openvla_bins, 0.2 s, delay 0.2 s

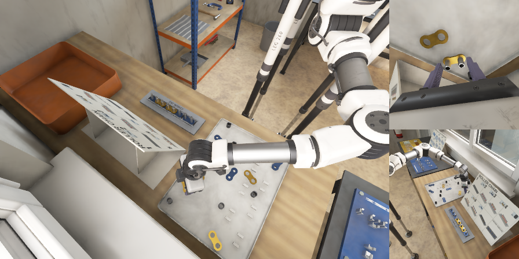R -29 186 634, -20 55 81, 26 83 -49, 58. Base. Camera 1473, 0 -51 -86

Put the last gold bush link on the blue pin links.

128 128 128 128 128 128 46 128 128 128
